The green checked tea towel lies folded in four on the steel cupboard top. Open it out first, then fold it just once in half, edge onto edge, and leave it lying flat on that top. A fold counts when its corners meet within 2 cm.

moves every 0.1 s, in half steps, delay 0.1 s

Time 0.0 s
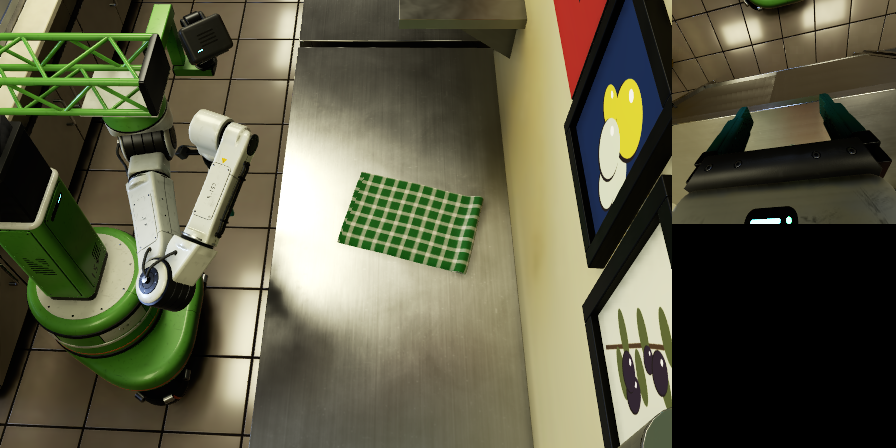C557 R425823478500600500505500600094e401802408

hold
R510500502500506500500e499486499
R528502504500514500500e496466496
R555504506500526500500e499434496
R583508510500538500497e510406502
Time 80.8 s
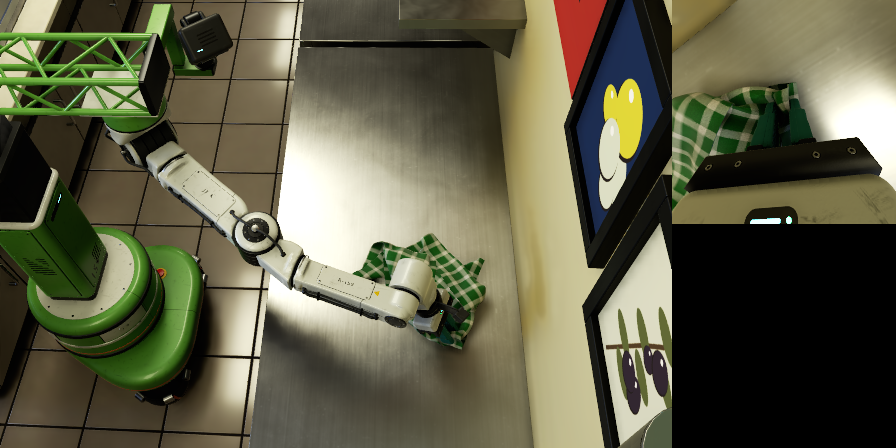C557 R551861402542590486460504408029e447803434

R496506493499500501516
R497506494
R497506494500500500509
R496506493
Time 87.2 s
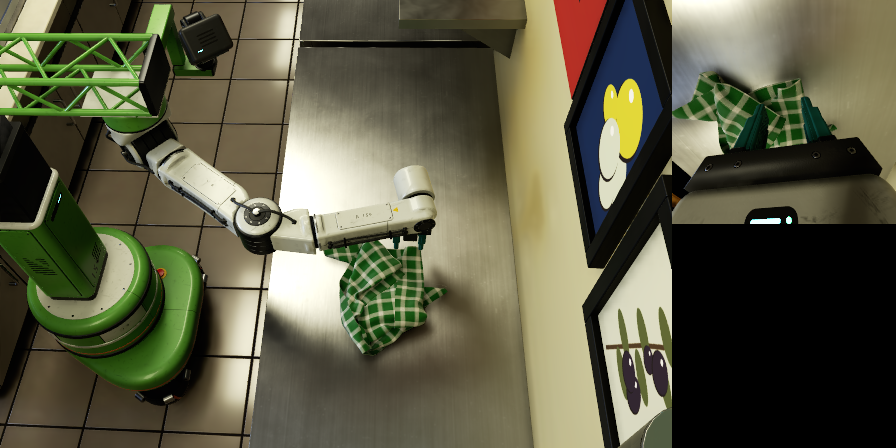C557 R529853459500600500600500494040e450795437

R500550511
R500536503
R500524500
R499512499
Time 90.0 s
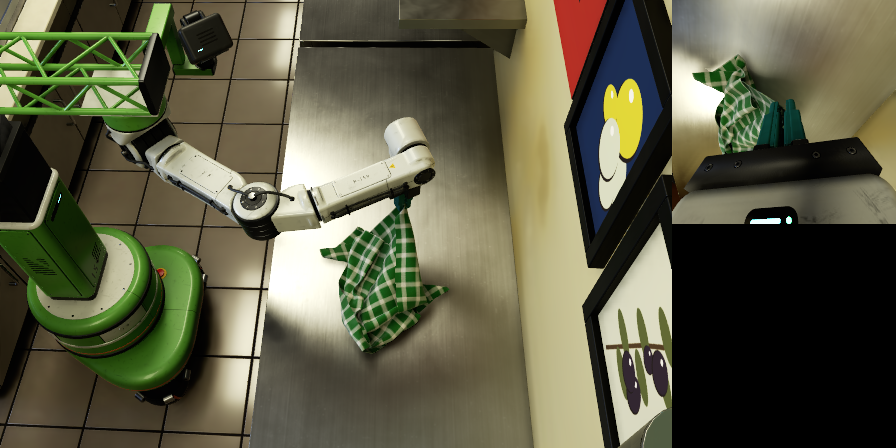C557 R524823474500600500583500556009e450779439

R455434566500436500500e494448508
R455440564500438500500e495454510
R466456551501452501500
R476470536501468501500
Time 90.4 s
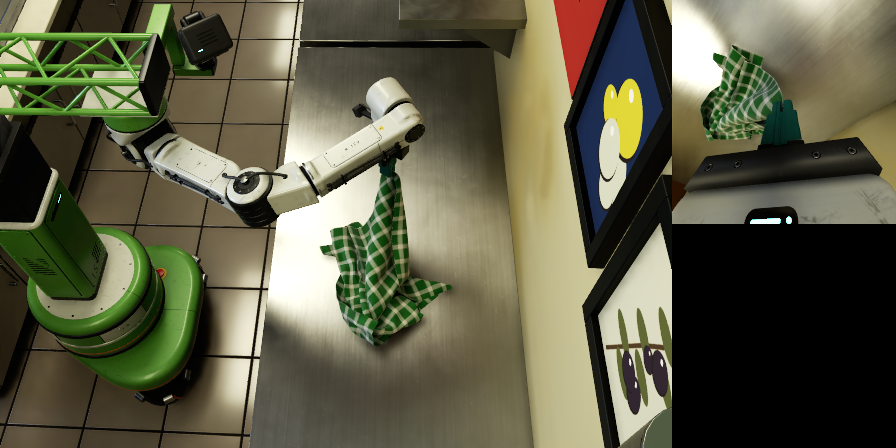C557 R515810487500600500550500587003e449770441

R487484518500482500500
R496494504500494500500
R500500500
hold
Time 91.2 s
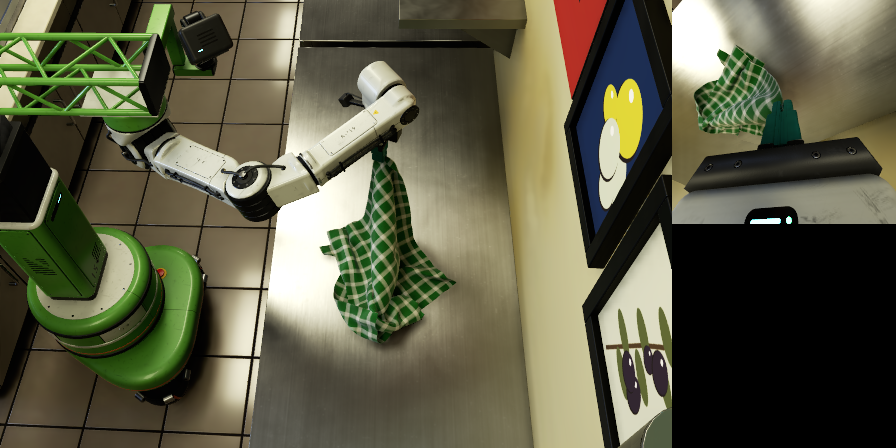C557 R513807491500600500540500591003e449769442

hold
hold
hold
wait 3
R490500515500494500500
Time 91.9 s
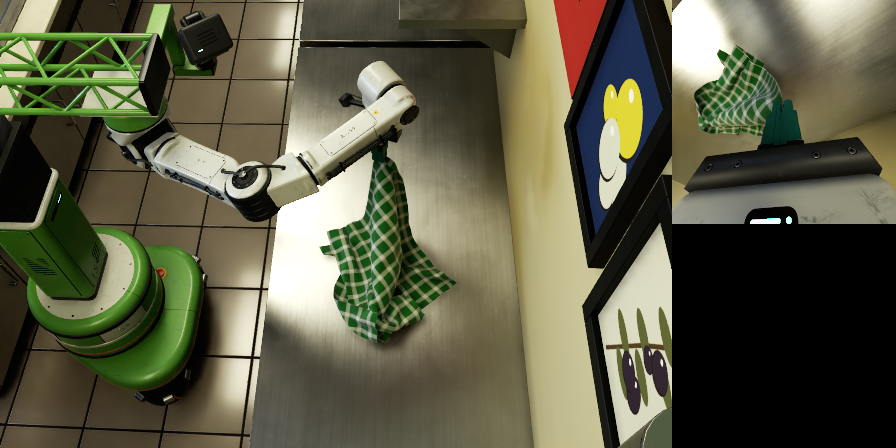C557 R513807491500600500541500591003e449769442

R478502535500488500500
R461504561500480500500e501486507
R446506580500474500500e501476513
R437506591500472500500e509484519
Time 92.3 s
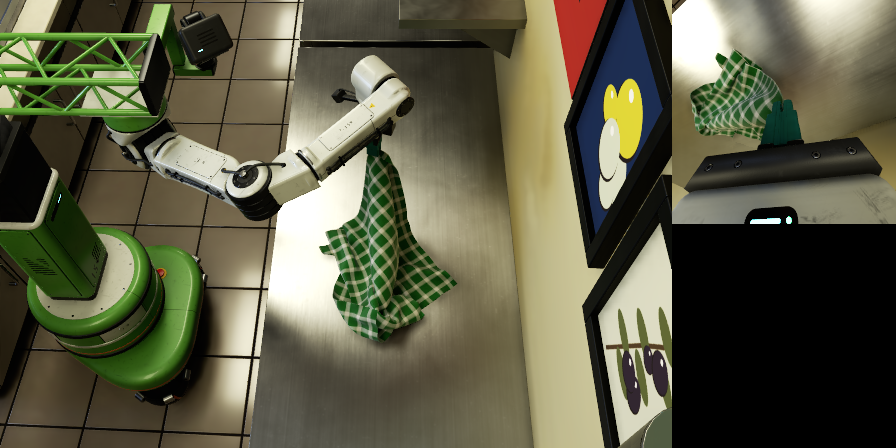C557 R507808500500600500531500595003e450766443

R437510594501472501500e518496525
R439520590501470501500
R439532587501470501500
R445546582500474500500
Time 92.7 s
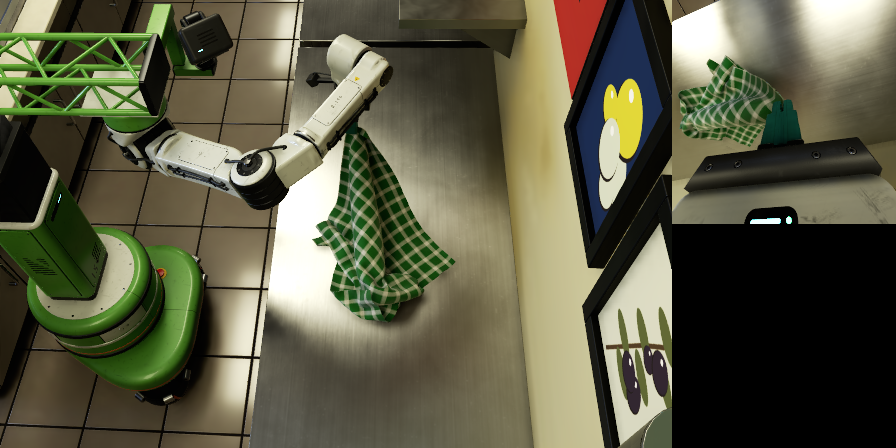C557 R493811519500600500510500599003e454767449

R448558579500474500500
R448566576501474501500
R449568575501474501500
R452570572500474500500
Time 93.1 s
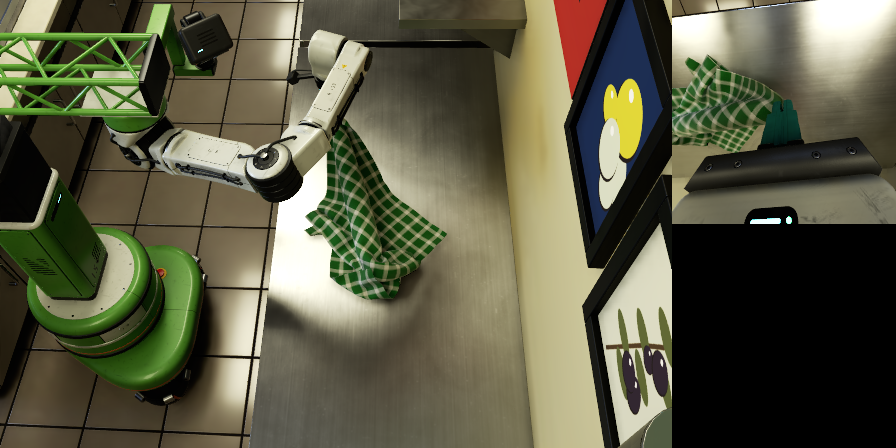C557 R482824535500600500491500600003e461773457

R454574568500474500500
R458582561500476500500
R461588555501476499500
R467586550503478500500
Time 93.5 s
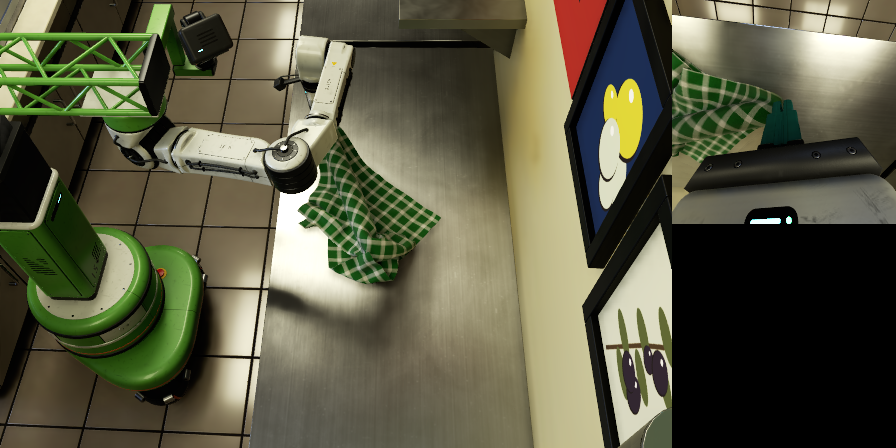C557 R473841549500600499473501596003e467782468

R472578543501482501500
R479564533500486500500
R484552523500490500500
R490536515500492500500
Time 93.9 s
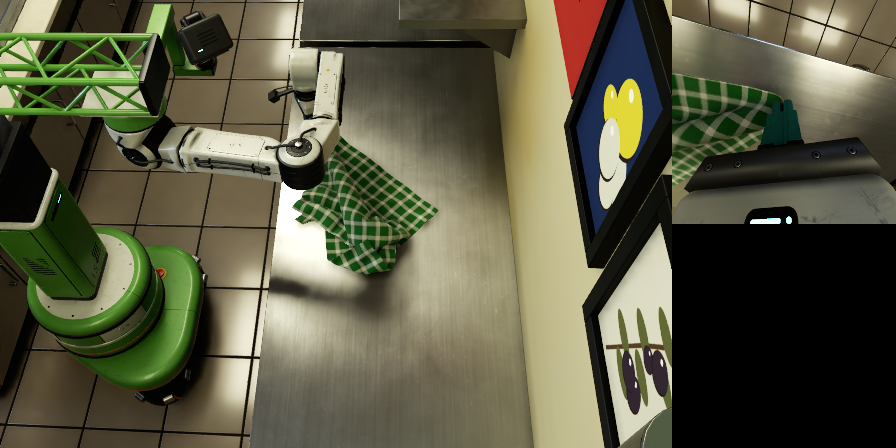C557 R467857557500600499461500592003e470790476

R495524510
R497510506
hold
hold
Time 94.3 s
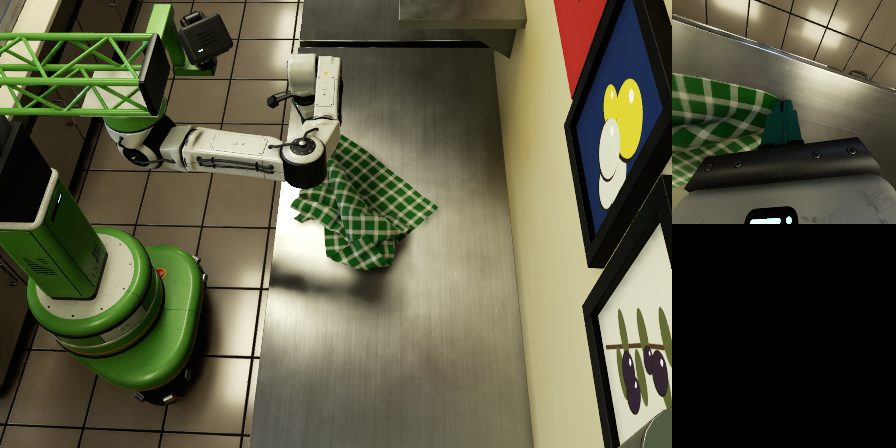C557 R466861559500600499459501591003e471792478

R500500500
hold
R500500500500500500521
hold
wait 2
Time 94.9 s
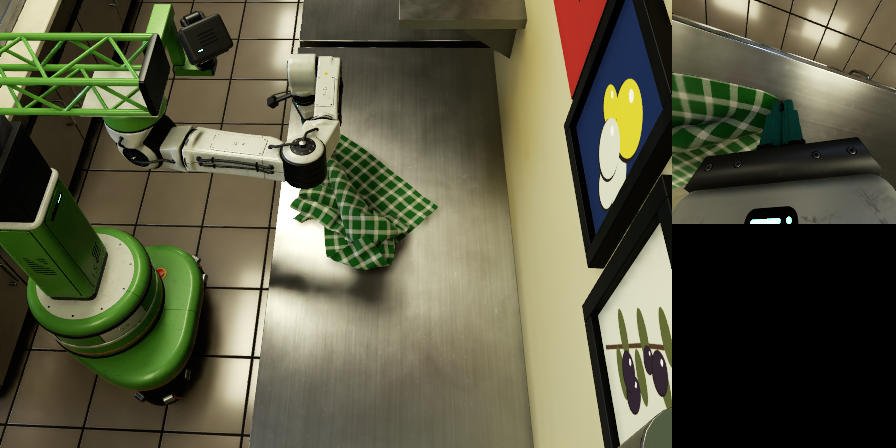C557 R466861559500600499459501591013e471792478

hold
hold
R497500503
R496502507
R492506515
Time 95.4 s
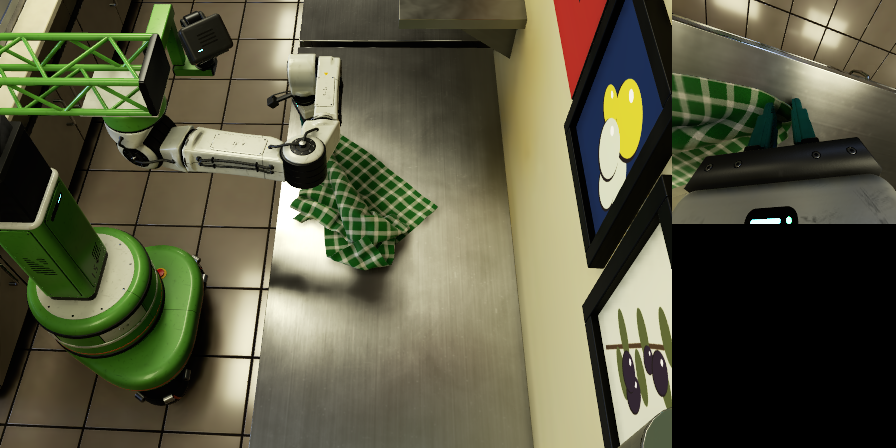C557 R466861559500600499459500591024e471792478

R489506527
R488504531
R488500525
R492500515
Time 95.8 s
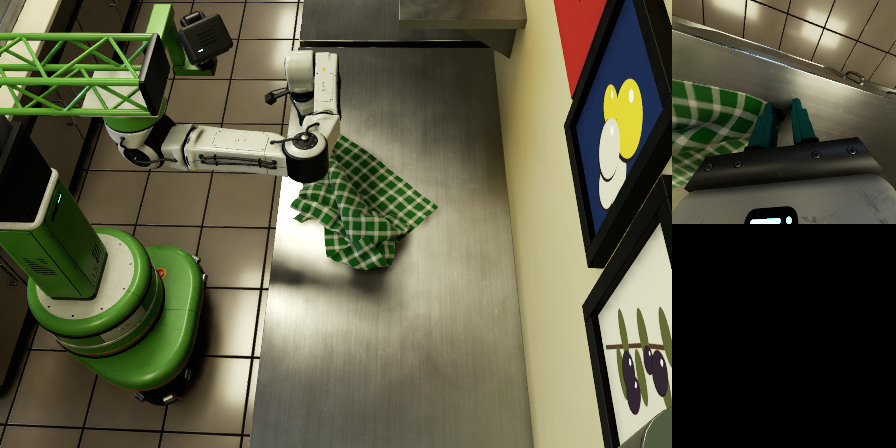C557 R464862565500600499459501591024e472793484

hold
hold
hold
R500480497
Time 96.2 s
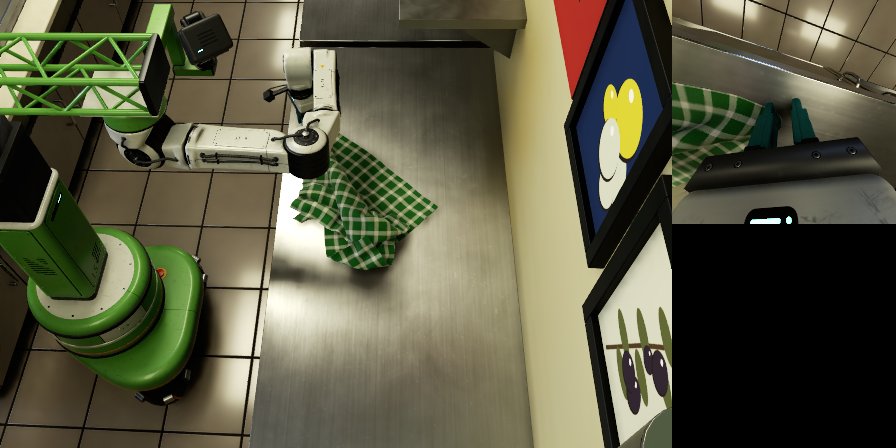C557 R463862566500600499459501591024e472793485

R504460493500502500500
R514442476501514499500
R523434457500530500500
R535436435500548500500
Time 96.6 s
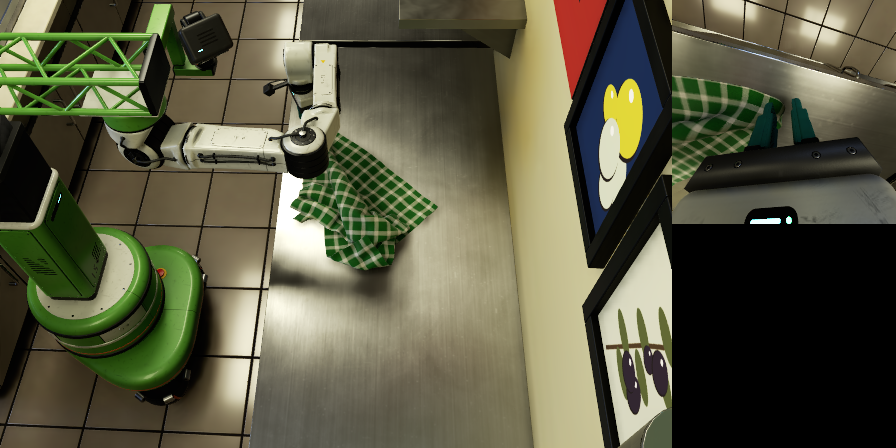C557 R466851561500600500469500595024e471787479

R542444422500562500500
R547450412500570500500
R547452412500572500500
R548452411500572500500
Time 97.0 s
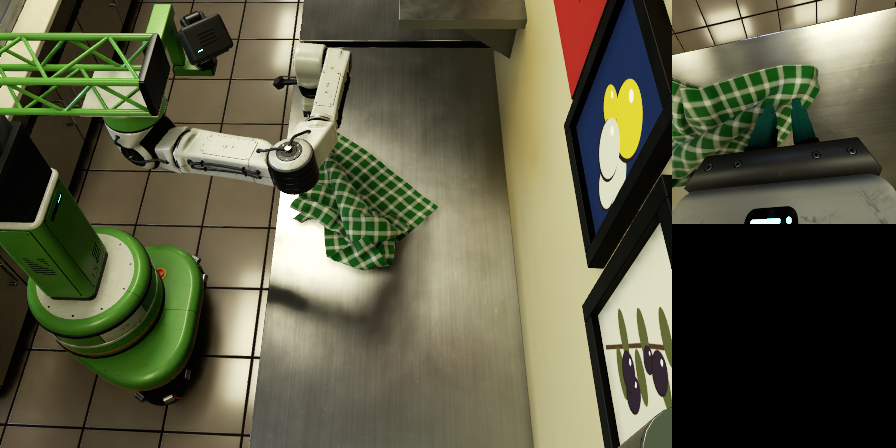C557 R475840544500600500517500598024e464780462

R548452411500572500500
R547452412499572501500
R547454412499572501503
R548460411500570500500
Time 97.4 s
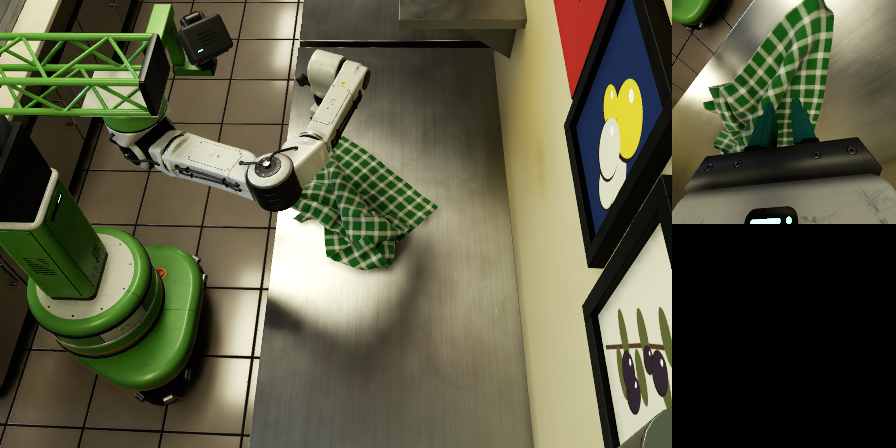C557 R486830525499600500565500576024e456773448

R547468407500570500511
R547484404500570500500
R546496400500572500518
R545502398499572499500
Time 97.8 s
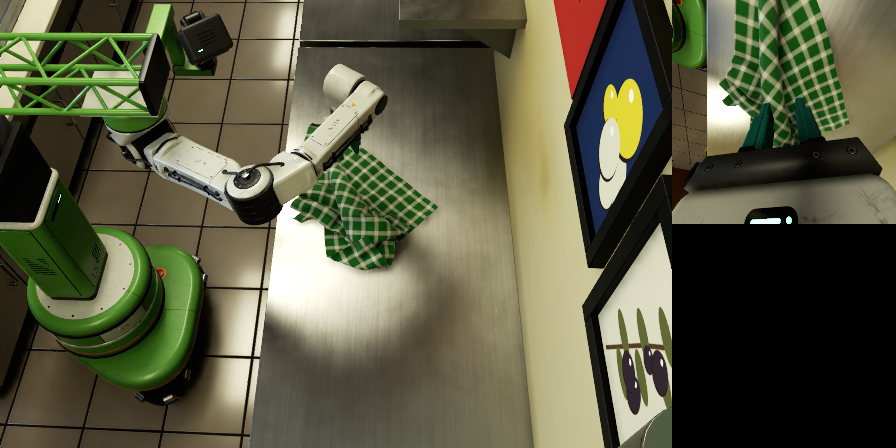C557 R496826505499600501594500533041e447770438

R545504398499570499508
R546506400500570500500
R546506400500570500508
R544504401500568500500
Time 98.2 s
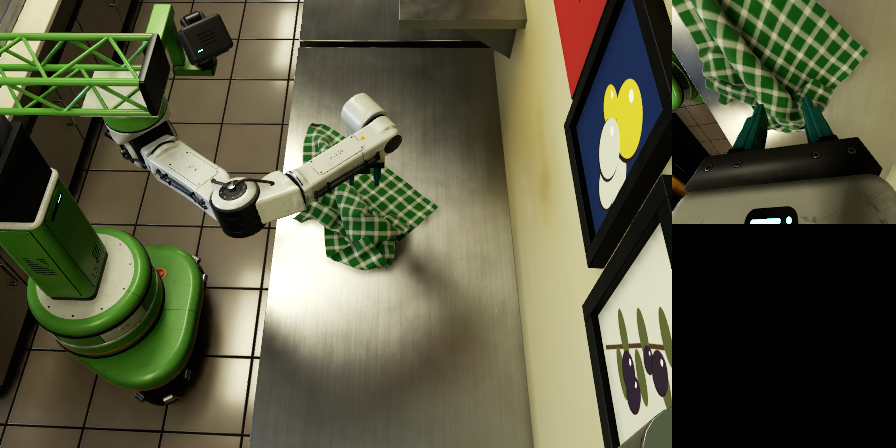C557 R506828484499600501598501482058e441771432

R542504404499564499500
R532504426499550499500
R522502450499534499500
R511500476500518500500
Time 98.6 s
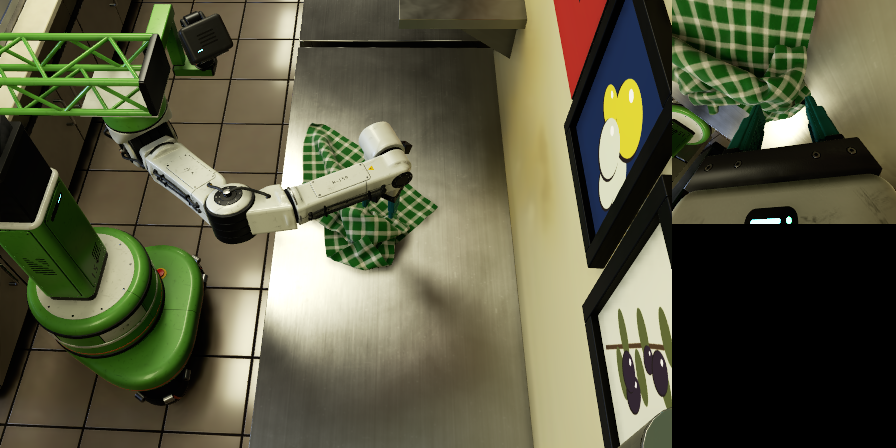C557 R513828468500600501585500447058e439771430

R503500492500506500503
hold
hold
hold
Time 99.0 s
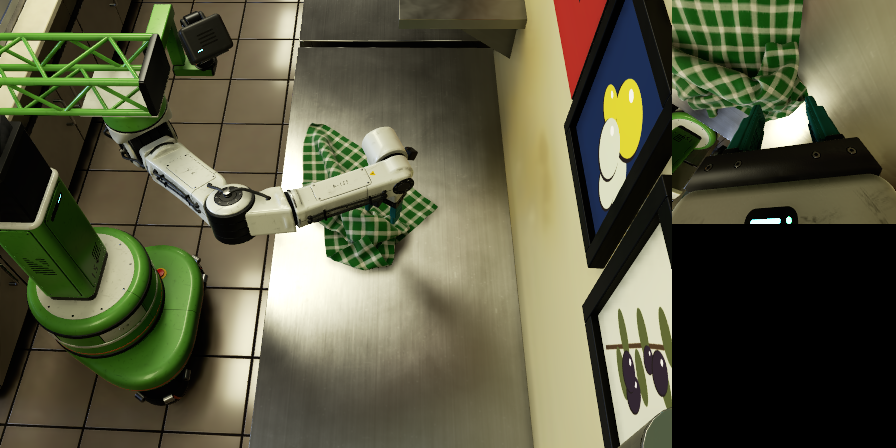C557 R514828467500600501583501444061e439771430

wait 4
R500498503
hold
hold
hold
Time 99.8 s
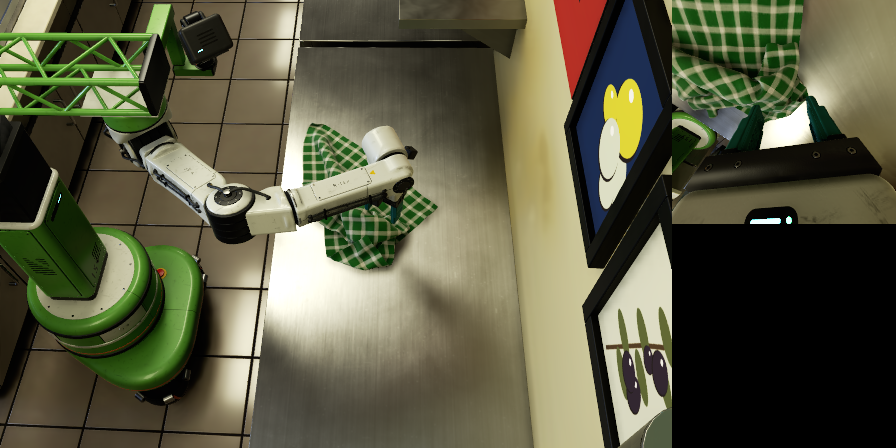C557 R514828467500600501583500445061e439771430

R496502493500514500500
R491506487500532500503
R485512478500556500500
R483516473500576500506
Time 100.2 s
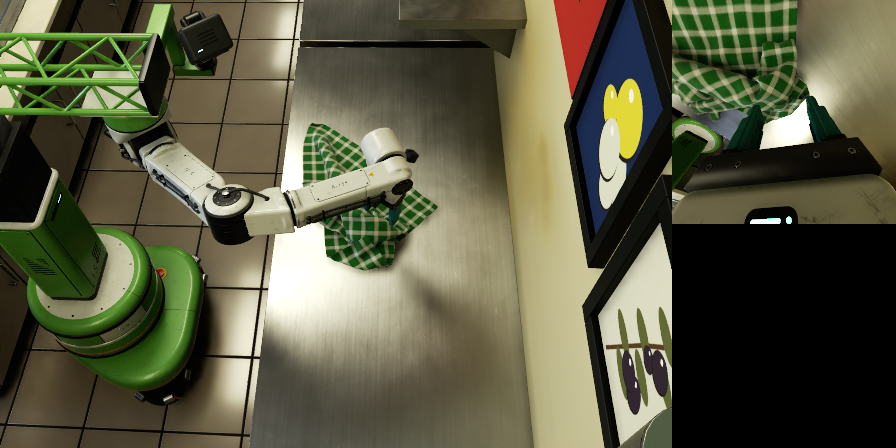C557 R512829465500600501573500432061e437771429

R478518468500586500500
R478520468500588500509
R478520468500588500500
R480518470500584500500
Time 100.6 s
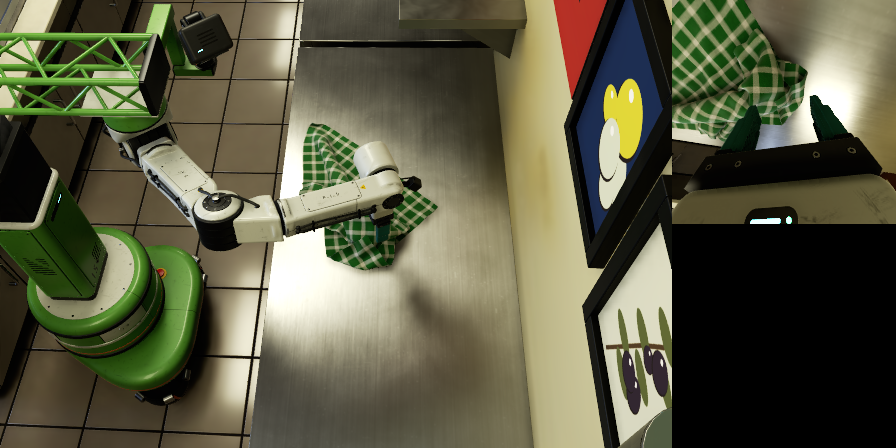C557 R508833459500600500520500402070e432770425

R484514474500566500500
R489508483500544500500
R495504491500522500500
hold
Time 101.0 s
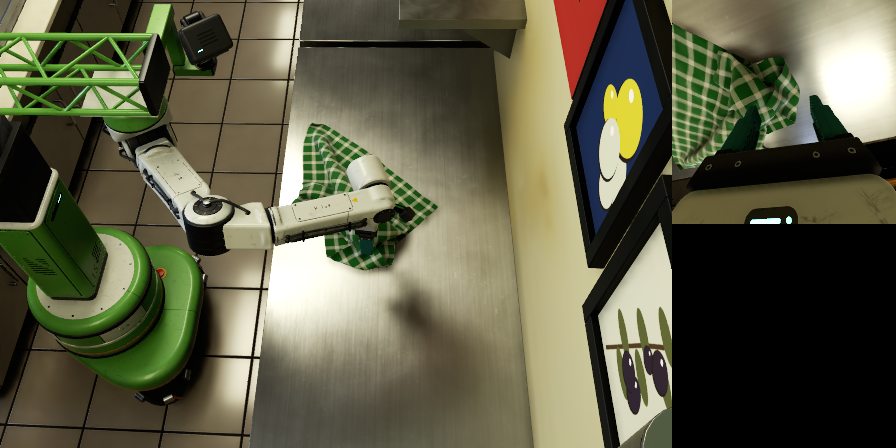C557 R505836454501600500477500403070e429770423

hold
hold
R507512502500518500486
R514526503500538500461
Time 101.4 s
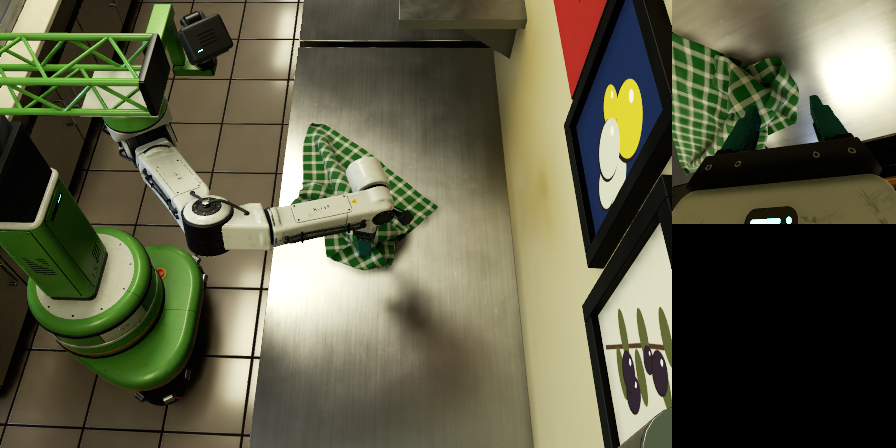C557 R506837454501600500472500404070e429770423

R521542505500554500500
R521552505500558500500
R514554503500542500500
R507548502500520500500
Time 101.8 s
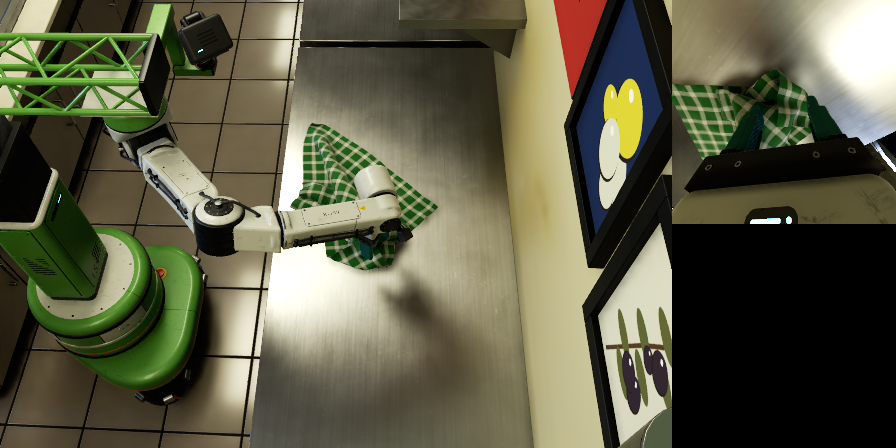C557 R510847455500600500439500420053e434775425

R503544500
R501544501
R500534500
R500524500500500500492
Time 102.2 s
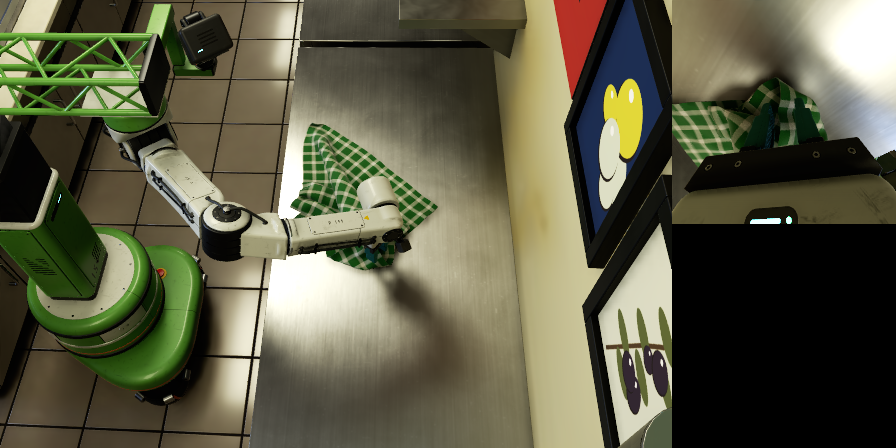C557 R510856455500600500437500422031e435780425

R499512499
R497504497500500500485
R496500496
R496498496500500500490
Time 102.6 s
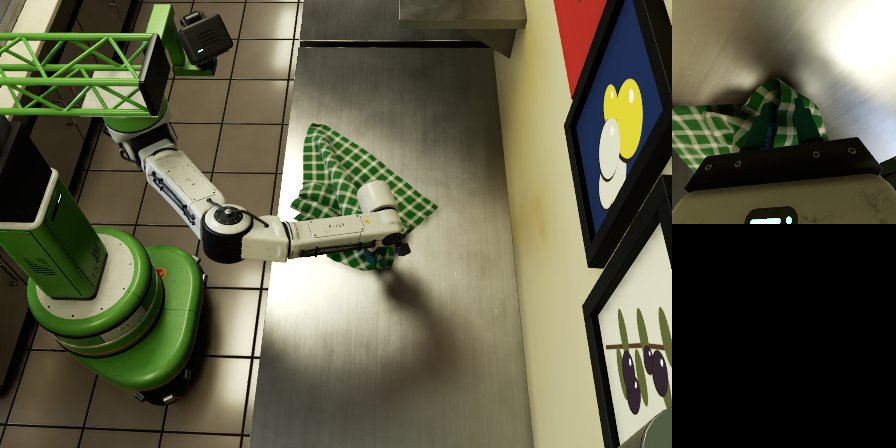C557 R510858454500600500437500422023e435781425

R497498497500500500490
R497498497500500500492
R497500497500500500492
R497500497500500500491
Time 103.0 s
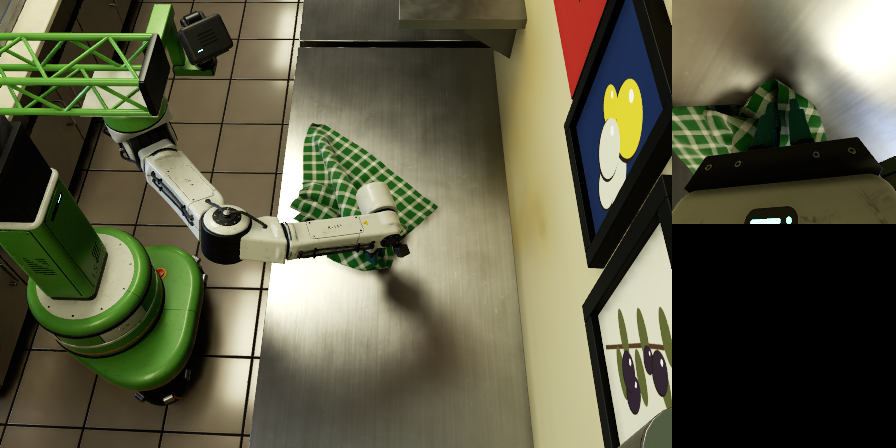C557 R509858453500600500437500422021e434780424

R499500499500500500480
hold
hold
hold
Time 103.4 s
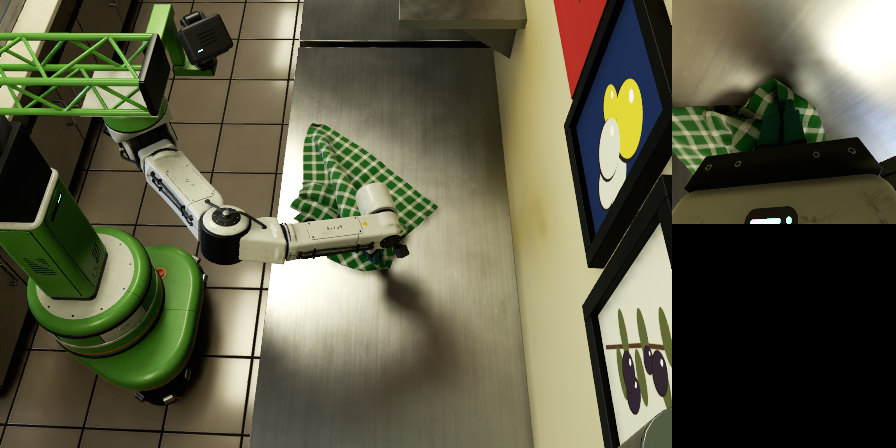C557 R509858453500600500437500422006e434781424

hold
hold
hold
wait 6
R497482494500494500500
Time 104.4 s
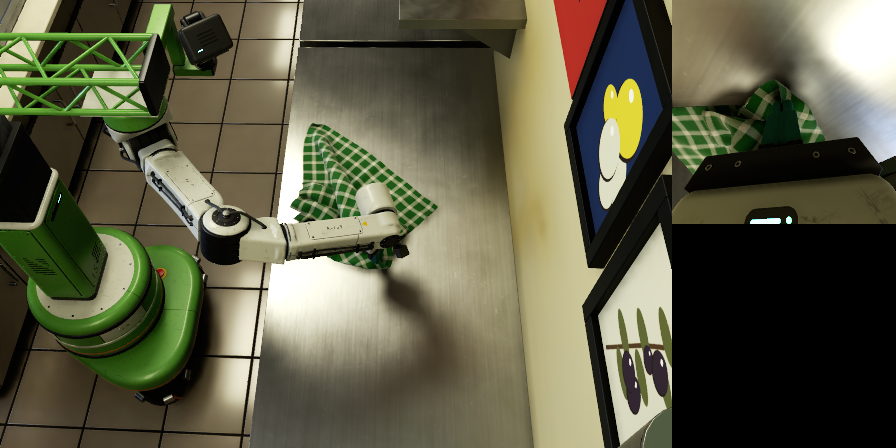C557 R509858453500600500437500422002e434781424

R498462486500488500500
R501436475500478500500
R504418469500466500500
R511404468500458500500
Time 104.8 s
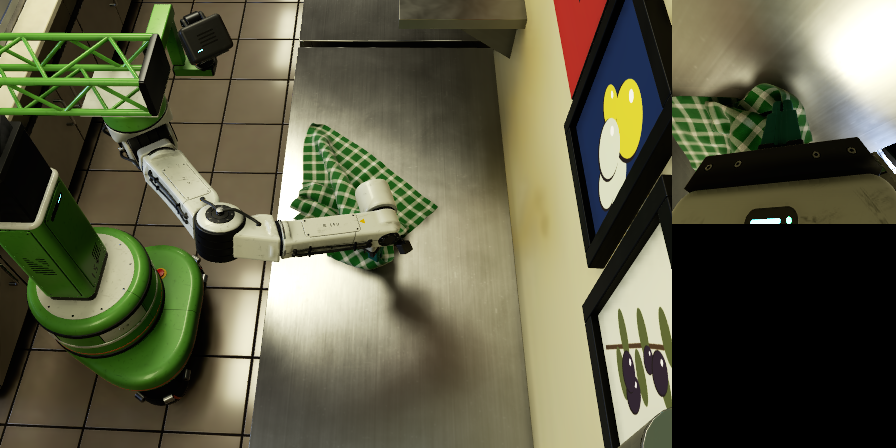C557 R509846449500600500450500413002e432775423

R514408471500456500500
R514428476500464500500
R509452483500474500500
R504474493500486500500
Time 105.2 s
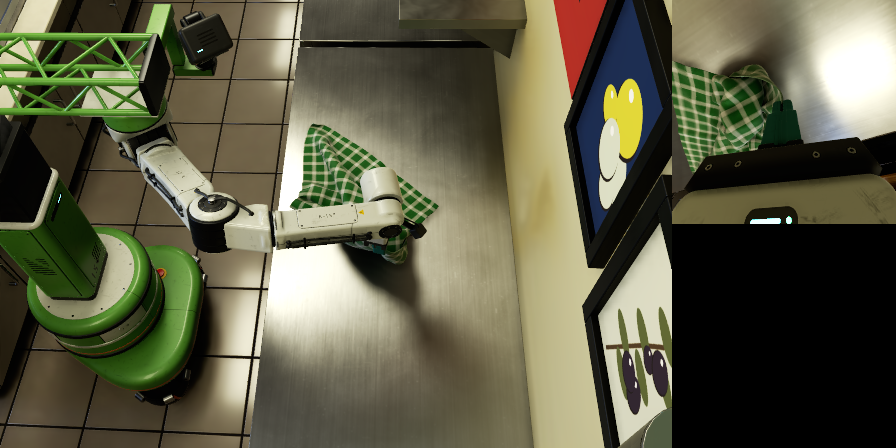C557 R512831443500600501474501403002e431769425

hold
hold
hold
hold
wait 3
